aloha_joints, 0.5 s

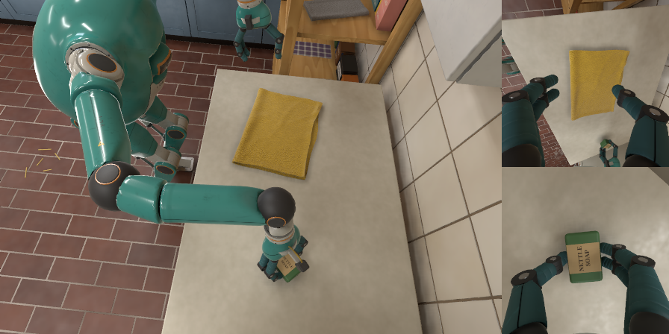R joints 86 90 -56 70 -100 79 -36, 588 -592 890, 22 -25 -94, -76 -65 0, 42, tips 0 -32 144, 12 27 146, -12 29 145. L joints 143 40 -81 94 -76 87 75, 478 -54 1040, 25 -5 -97, 95 -18 26, 80, tips 0 49 145, 12 -48 147, -12 -48 147. Torso joints 379. Camera 490 -718 1598, -1 47 -88, 99 9 4
[2.497, 0.701, -1.411, 1.648, -1.319, 1.518, 1.309, 0.63, 0.000, 0.049, 0.145, 0.012, -0.048, 0.147, -0.012, -0.048, 0.147, 1.501, 1.565, -0.979, 1.230, -1.745, 1.384, -0.628, 0.34, 0.000, -0.032, 0.144, 0.012, 0.027, 0.146, -0.012, 0.029, 0.145, 0.379]

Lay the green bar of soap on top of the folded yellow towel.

[2.497, 0.702, -1.411, 1.650, -1.319, 1.518, 1.311, 0.64, 0.000, 0.050, 0.145, 0.012, -0.048, 0.147, -0.012, -0.048, 0.147, 1.524, 1.625, -0.955, 1.322, -1.729, 1.444, -0.593, 0.22, 0.000, -0.012, 0.139, 0.012, 0.003, 0.139, -0.012, 0.018, 0.143, 0.379]
